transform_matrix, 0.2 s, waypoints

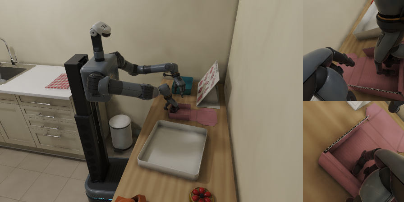R 514 151 869, -26 -2 -96, 96 4 -26, 28, tips 17 16 108, 27 77 109, 6 44 75, -13 40 66. L 578 252 979, 8 -12 -99, -57 81 -14, 71, tips 17 13 122, 29 -105 124, 6 -44 75, -13 -41 67. Base. Camera 550 -1271 1851, -11 84 -53, 99 12 -3
right matrix: -0.044 0.964 -0.262 0.514 0.999 0.042 -0.015 0.151 -0.004 -0.263 -0.965 0.869; gripper: 0.028; thumb: 0.017 0.016 0.108; index: 0.027 0.077 0.109; middle: 0.006 0.044 0.075; ring: -0.013 0.040 0.066
left matrix: -0.815 -0.575 0.076 0.578 -0.580 0.806 -0.116 0.252 0.006 -0.139 -0.990 0.979; gripper: 0.071; thumb: 0.017 0.013 0.122; index: 0.029 -0.105 0.124; middle: 0.006 -0.044 0.075; ring: -0.013 -0.041 0.067
base: 0.000 0.000 0.000

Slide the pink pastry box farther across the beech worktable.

right matrix: -0.027 0.989 -0.149 0.513 1.000 0.027 -0.004 0.150 0.000 -0.149 -0.989 0.873; index: 0.027 0.076 0.109; ring: -0.013 0.041 0.066
